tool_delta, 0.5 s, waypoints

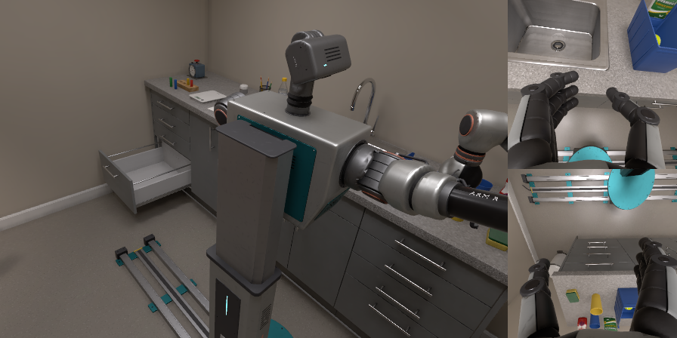R 539 489 677, 0 100 0, -73 0 69, 126, tips 0 -75 145, 23 74 147, 0 74 147, -23 74 147. L 386 612 1185, 60 64 48, 67 -7 -74, 41, tips 0 30 145, 23 -29 147, 0 -29 147, -23 -29 147. Base. Camera 1679, 4 51 86, 100 -8 0

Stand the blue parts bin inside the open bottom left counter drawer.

R499500500500500500500t500500500i500500500m500500500r500500500 L500500501500500500501t500500500i500501500m500500500r500500500 B494416473
